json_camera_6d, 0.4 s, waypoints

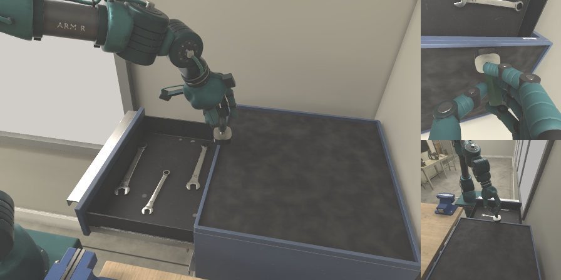R 26 -59 869, 35 52 78, 1 -84 55, 10, tips 0 -14 143, 35 -2 142, 12 14 148, -12 14 148, -35 -2 142. Camera 746, 1 -78 -63
{"arm": {"position": [0.026, -0.059, 0.869], "rotation": [-0.936, 0.182, 0.301, 0.013, -0.837, 0.547], "gripper": 0.010, "thumb": [0.000, -0.014, 0.143], "index": [0.035, -0.002, 0.142], "middle": [0.012, 0.014, 0.148], "ring": [-0.012, 0.014, 0.148], "little": [-0.035, -0.002, 0.142]}}

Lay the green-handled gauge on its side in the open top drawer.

{"arm": {"position": [-0.052, -0.069, 0.966], "rotation": [-0.919, 0.052, 0.392, 0.125, -0.903, 0.411], "gripper": 0.000, "thumb": [0.000, 0.007, 0.132], "index": [0.035, -0.003, 0.141], "middle": [0.012, -0.004, 0.140], "ring": [-0.012, -0.005, 0.140], "little": [-0.035, -0.003, 0.141]}}
